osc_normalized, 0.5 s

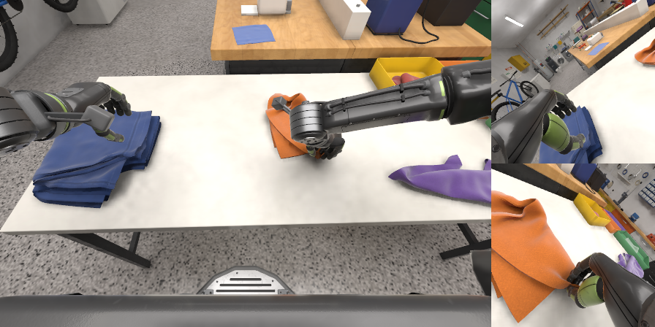R 469 -202 30, 2 -3 -100, 59 -80 4, 3, tips 14 41 122, 21 58 125, 4 59 124, -13 55 122, -27 57 109. L 414 263 196, 29 -1 -96, -96 0 -29, 46, tips 15 -17 124, 21 -77 126, 4 -77 125, -13 -78 121, -27 -79 110. Base. Head 0 55. Camera 94 1 509, 57 0 -82, 0 -100 0

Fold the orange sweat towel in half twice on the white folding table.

[0.009, -0.009, 0.113, 0.010, 0.002, 0.027, 1.00, 0.000, 0.000, 0.000, 0.000, 0.000, 0.000, 0.000, 0.000, 0.000, 0.000, 0.000, 0.000, 0.000, -0.006, 0.000, -0.002, 0.000, 0.001, 0.000, 0.000, 0.000, 0.04, 0.000, 0.000, 0.000, 0.000, 0.000, 0.000, 0.000, 0.000, 0.000, 0.000, 0.000, 0.000, 0.000, 0.000, 0.000, 0.000, 0.000, 0.000, 0.000, 0.000]
